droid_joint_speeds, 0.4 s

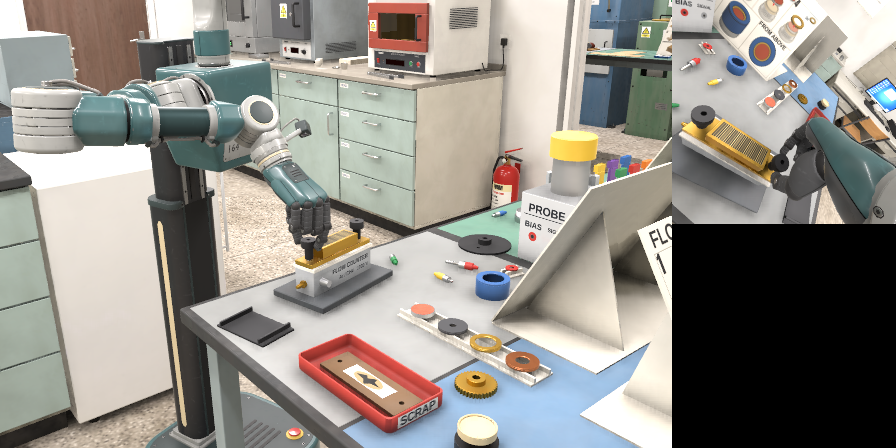R joints 116 70 -116 138 -122 73 -100, 439 -198 113, 0 0 -100, 99 -11 0, 17, tips 14 23 124, 15 67 125, 7 44 69, -10 41 62, -22 41 56. Torso joints 658. Base. Camera 1084 -1032 524, -54 77 -34, 82 57 -2

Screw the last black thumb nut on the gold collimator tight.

[0.00, 0.00, 0.00, 0.00, 0.00, 0.00, 0.00, 0.94, -0.036, 0.022, 0.001, 0.037, -0.024, 0.001, 0.000, 0.000, 0.000, 0.000, 0.000, 0.000, 0.000, 0.000, 0.000, 0.000, 0.000, 0.000, 0.000]
